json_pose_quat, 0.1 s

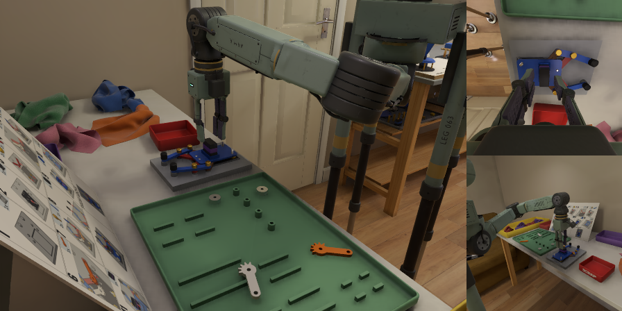R 542 -290 95, 0 0 -100, 95 -32 0, 36. Camera 1118 265 436, -68 -57 -45, -64 76 1
{"arm": {"position": [0.542, -0.290, 0.095], "rotation": [0.000, -0.813, -0.582, -0.002], "gripper": 0.036}}

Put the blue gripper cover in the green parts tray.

{"arm": {"position": [0.542, -0.290, 0.094]}}
